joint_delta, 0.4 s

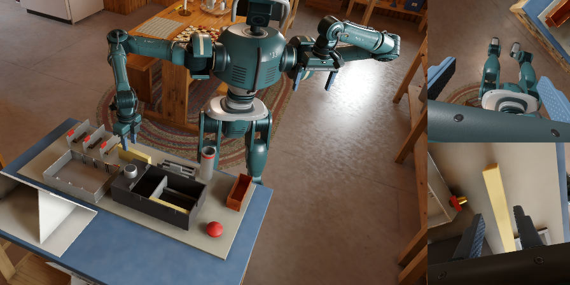R joints 84 111 -100 121 -96 75 -44, 244 -494 111, 0 0 -100, -81 58 0, 40. L joints 126 43 -84 114 128 -105 78, 317 149 419, 0 0 -100, 0 -100 0, 110. Torso joints 476. Base. Camera 1257 -388 1000, -74 17 -65, 14 99 9

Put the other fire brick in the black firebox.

R481486467490480453509500 B500500500
